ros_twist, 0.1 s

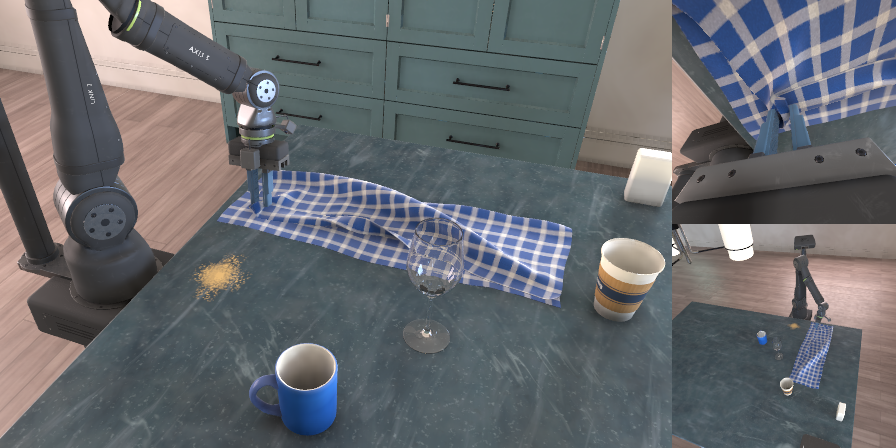R 229 220 30, 7 -20 -98, 100 -1 7, 18. Camera 722 -646 675, -29 76 -58, 94 35 -1

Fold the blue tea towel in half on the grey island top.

twist: {linear: {x: -0.002, y: -0.007, z: -0.007}, angular: {x: 0.00, y: 0.00, z: 0.00}}
gripper: {position: 0.018}
